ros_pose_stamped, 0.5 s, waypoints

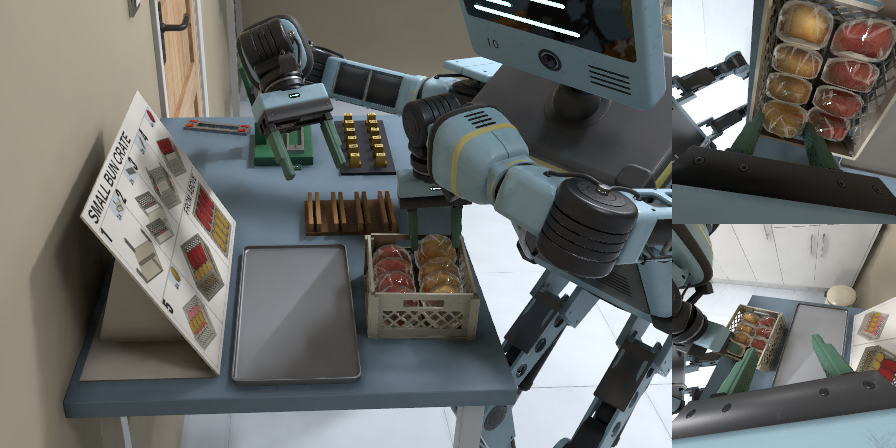R 486 -215 217, 15 73 -67, 98 -20 0, 75. L 337 -93 83, -6 6 -100, 76 -64 -9, 54. Base. Camera 1172 625 756, -57 -65 -51, -76 65 1
right_pose: {position: {x: 0.4861, y: -0.2149, z: 0.2175}, orientation: {x: -0.707, y: -0.578, z: -0.316, w: 0.257}}
right_gripper: {position: 0.0748}
left_pose: {position: {x: 0.3369, y: -0.0932, z: 0.0827}, orientation: {x: -0.906, y: -0.421, z: 0.015, w: 0.040}}
left_gripper: {position: 0.0541}
base: {forward: 0.0000, left: 0.0000, turn_left: 0.000}

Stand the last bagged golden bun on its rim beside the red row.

right_pose: {position: {x: 0.4862, y: -0.2148, z: 0.2174}, orientation: {x: -0.707, y: -0.578, z: -0.316, w: 0.257}}
left_pose: {position: {x: 0.3365, y: -0.0919, z: 0.0643}, orientation: {x: -0.906, y: -0.421, z: 0.016, w: 0.040}}
left_gripper: {position: 0.0512}
base: {forward: -0.0001, left: -0.0001, turn_left: 0.000}
